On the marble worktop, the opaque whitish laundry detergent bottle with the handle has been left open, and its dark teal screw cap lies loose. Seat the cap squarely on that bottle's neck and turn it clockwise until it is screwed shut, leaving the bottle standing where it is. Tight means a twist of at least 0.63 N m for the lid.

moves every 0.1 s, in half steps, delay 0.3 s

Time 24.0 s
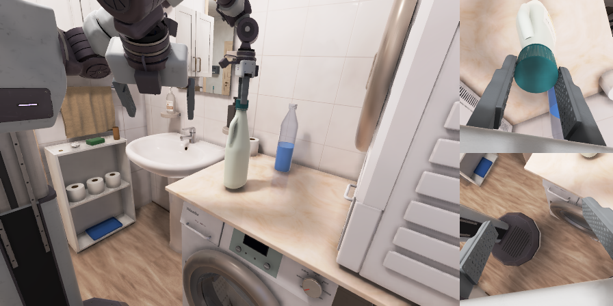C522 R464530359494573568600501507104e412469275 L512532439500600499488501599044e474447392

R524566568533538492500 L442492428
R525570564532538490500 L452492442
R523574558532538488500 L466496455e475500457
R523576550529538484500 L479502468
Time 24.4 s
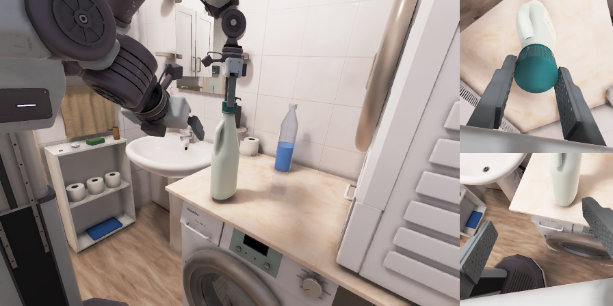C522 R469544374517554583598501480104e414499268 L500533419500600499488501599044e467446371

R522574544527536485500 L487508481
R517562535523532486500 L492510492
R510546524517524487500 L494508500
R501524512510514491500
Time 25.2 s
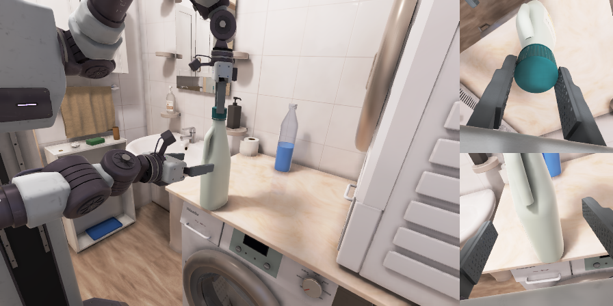C522 R478567390557520580581501442104e402550278 L494536410500600499488501599044e462448359

hold
R494496501
hold
R494496500
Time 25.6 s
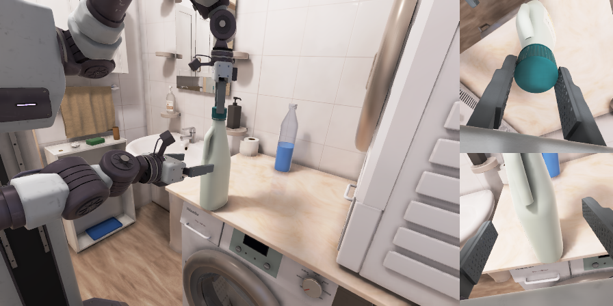C522 R478568390557520580581501442104e402550279 L494536410500600499488501599044e462448359

hold
hold
hold
R506500515 L496498499500500498518
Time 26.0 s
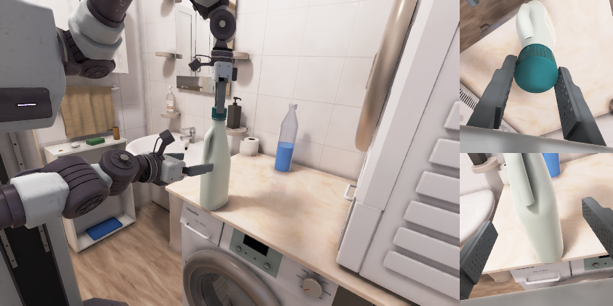C522 R478567390557520580581500442104e402550278 L494536410500600499488501599044e462448359

R516500531
R528502546 L494496501
R536502553 L496498501500496500500
R540504558 L498500500500470500500
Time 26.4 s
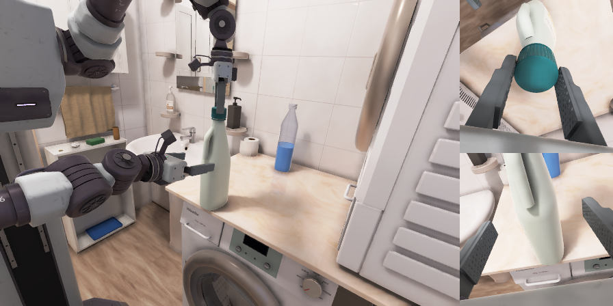C522 R479567392557520580581500442104e403550280 L494536410500600499488501599048e462448359

R537504557 L498500499500442500500e499494502
R532502552 L498498499500418500500
R528500545 L497498497500406500500
R522500538 L497498497500424500500
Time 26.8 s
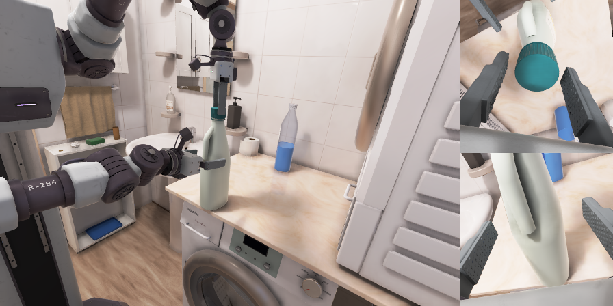C522 R488569404557520580582501442104e409550292 L494536410500600499473501596062e462448359

R516500529500502500460 L498498499500450500468
R506500515500500500460 L498498499500476500500
R499498504500500500460
R497498497500500500460
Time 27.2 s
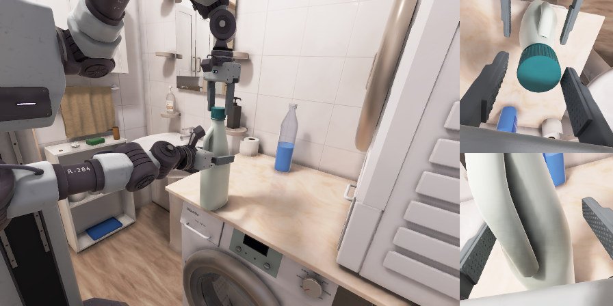C522 R495569414557520580581501442102e414548306 L493536411501600499422501563061e461447359

R495498497500500500460
R496498499500500500465
hold
hold
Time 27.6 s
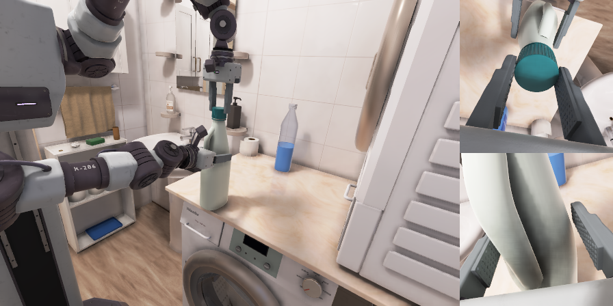C522 R495569415557520580581501442074e414548307 L494536411501600499420501561045e461447359

L496498499500502500500
L496500499500514500500
L496502499500530500500e503502505
L496502499500536500500
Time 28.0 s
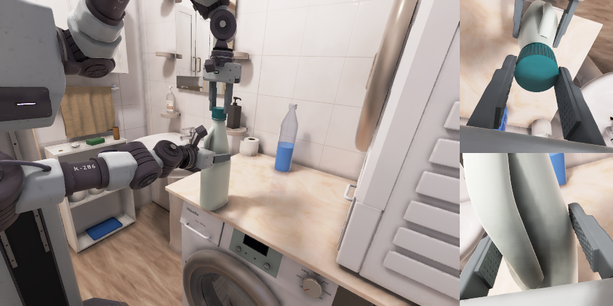C522 R495569415557520580581501442072e414548307 L494536411501600499421501561044e461447359

R498498499500498500500 L496502499500536500500
L496502499500534500500
L496502499500532500500
L496502499500528500500
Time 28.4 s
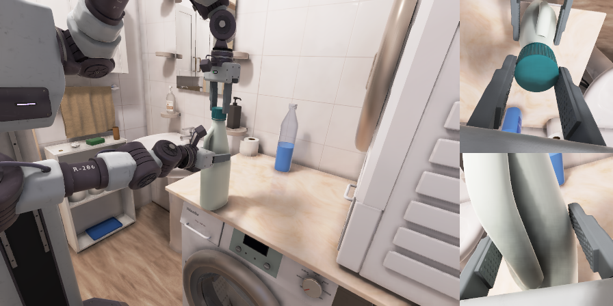C522 R495569415558520579580500440072e414548307 L494536411501600499433501574044e461446359

L496502501500526500500
hold
hold
hold
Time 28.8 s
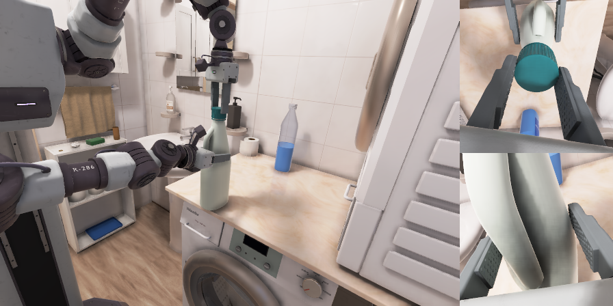C522 R495569415559520578579500439072e414549307 L494536410501600499446501584044e461447359

R495498497500492500532 L496500499502502500500
L496498499502496500500
L498498499500496500500
R496496501 L498496499
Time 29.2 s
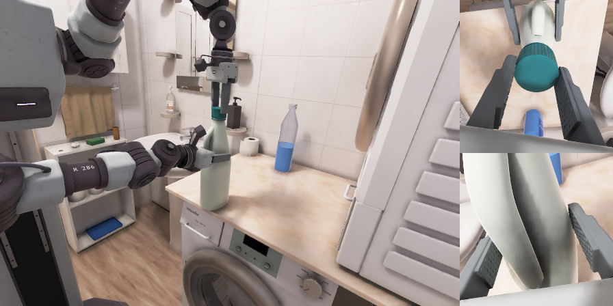C522 R495569415560520578579500439072e414549307 L494536411501600499448502585044e461447360

L496490499
R493496498 L496482501
R481496480 L501476510500498500500
R465494459 L507476519502494500500
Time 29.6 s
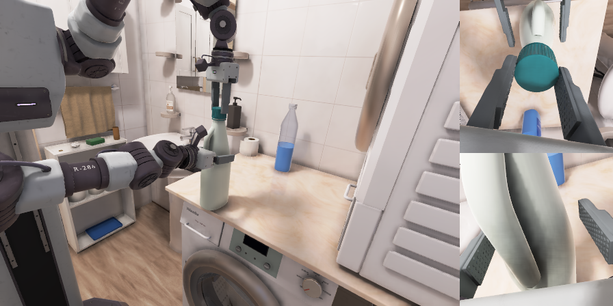C522 R495569415557520580581500442099e414548307 L494536410500600499446501584044e461447359

R453492444 L517476533502492500500
R446492433502500500500 L529482548500488498500
R443494430 L543490572500484498500e539496579
R444494434500500500500 L551494588501482498500
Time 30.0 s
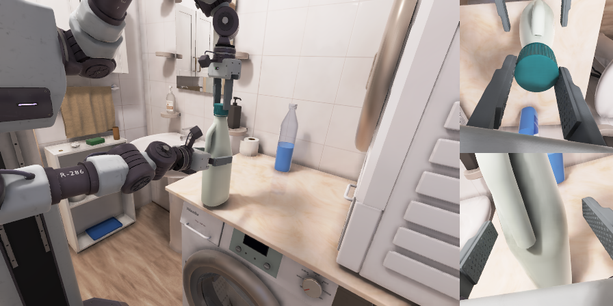C522 R491569409557520580581500442104e413549301 L496533414500600499444501583044e461446361

R453492446 L555494593501480498500
R464492457 L552494592501478498500
R479494472 L552494590500478498500e526506609
L549494589501480498500
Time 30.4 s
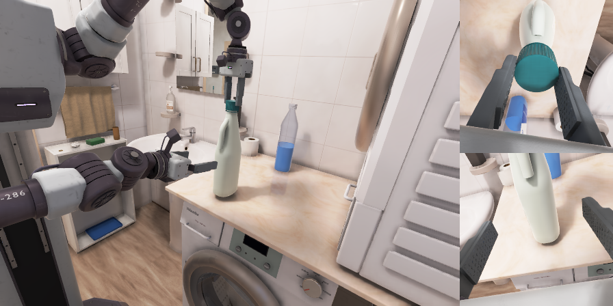C522 R480568394557520579581500441104e405551284 L506532430500600499434501575044e469445377

L549494587501480498500
L546494585501480498500
L547492579500480498500
L543492570500482498500
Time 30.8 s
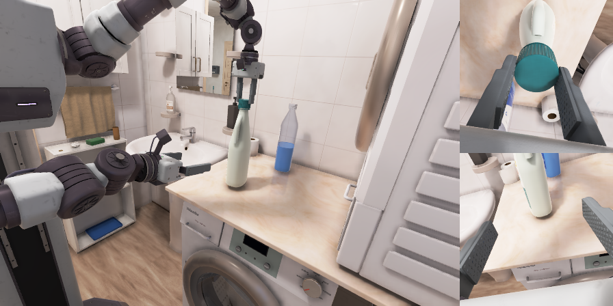C522 R477567390557520580581500442104e401550278 L519533452500600499422501562044e475447406

L536494559501486498500
L526494547501490498500
L516500531501492498500
L508506516
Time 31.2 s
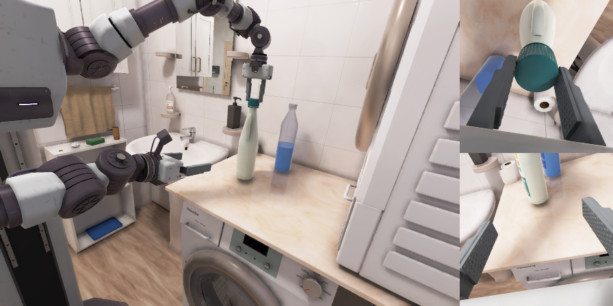C522 R477567390557520580581500442104e401550277 L529533468500600499414501551044e474454429

L501508504
L494506500500500500500
hold
hold
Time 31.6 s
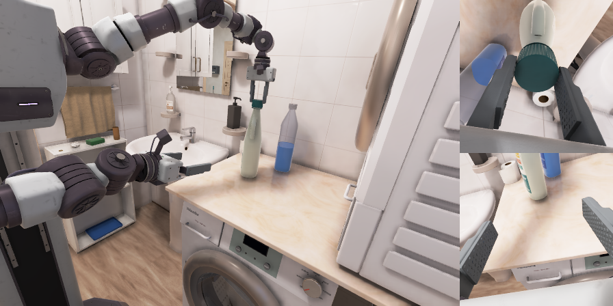C522 R477567390557520580581500442104e401550277 L532536473501600500412501548044e474458436

L493494498
hold
L493498498500500500531
hold
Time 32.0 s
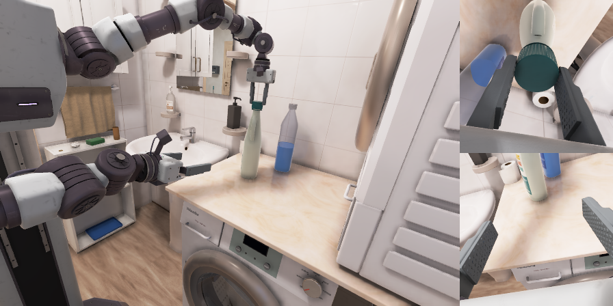C522 R477567390557520580581500442104e401550277 L532536473501600500412501548044e474459436

hold
hold
hold
hold
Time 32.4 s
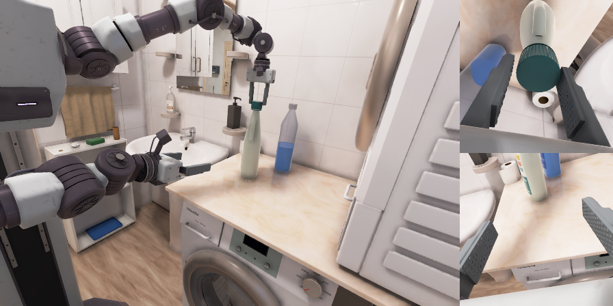C522 R476567390557520580581500442104e401550277 L532536473501600500412501548054e474459436

L496496499500500500525
L493480498
L491460498
L484444496e481474505
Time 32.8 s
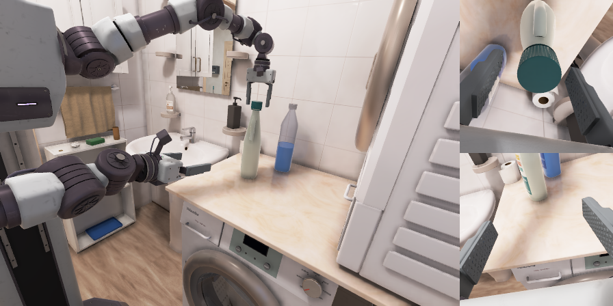C522 R477567390557520580581501442104e401550278 L532536473501600500412501548075e474459437

L477438489
L462446479
L450458474
L452470475
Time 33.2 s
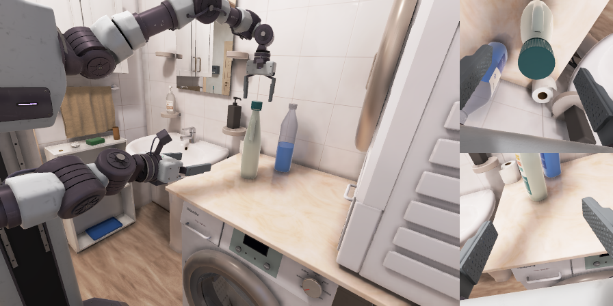C522 R477567390557520580581500442104e401550277 L531528473501600499412501548100e472455437

L463480483
L478492493
L490498501
hold
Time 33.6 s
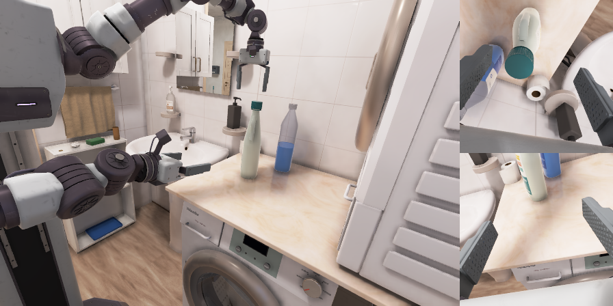C522 R476567390557520580581501442104e401550277 L521519468501600500412501548100e468444427

L496498499
hold
hold
L495496495
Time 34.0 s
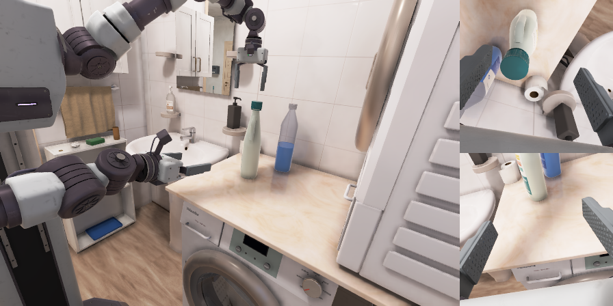C522 R477567390557520580581500442104e401550278 L521519468501600500412501548100e467443426

L497496495
hold
hold
hold
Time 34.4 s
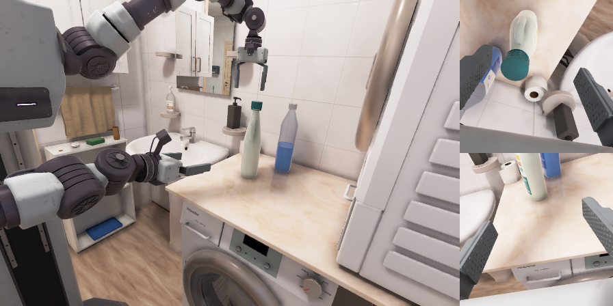C522 R476567390557520580581500442104e401550277 L521519467501600500412501548100e467443426

hold
hold
hold
hold
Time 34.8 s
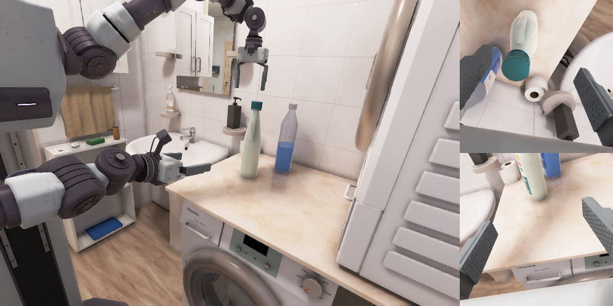C522 R477567390557520580581500442104e401550278 L521519467501600500412501548100e467443426

hold
hold
hold
hold
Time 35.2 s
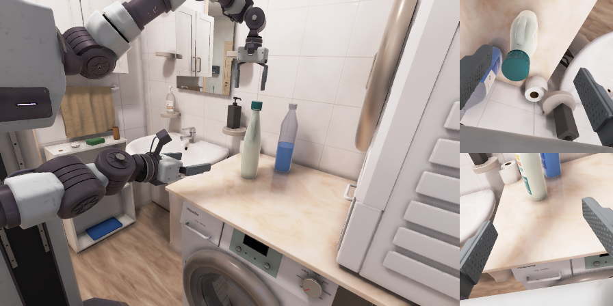C522 R476567390557520580581500442104e401550277 L521519467501600500412501548100e467443426

done
